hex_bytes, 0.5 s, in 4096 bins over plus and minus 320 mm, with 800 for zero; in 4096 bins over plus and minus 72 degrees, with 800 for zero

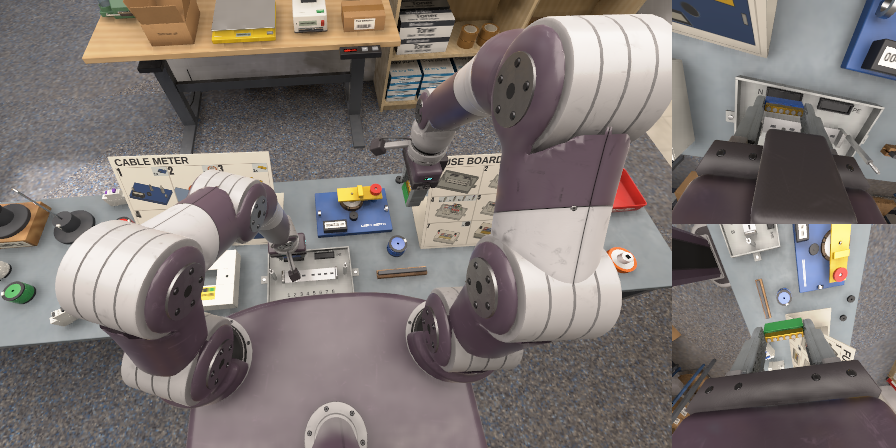R 164 577 386, 0 100 0, -10 0 100, 53. L -130 851 346, -2 99 17, 99 1 11, 53. Base. Camera 910, 0 89 46, 100 0 0

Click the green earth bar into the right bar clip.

8008008008008008008B37F180B8487FF80980D8B0800800800
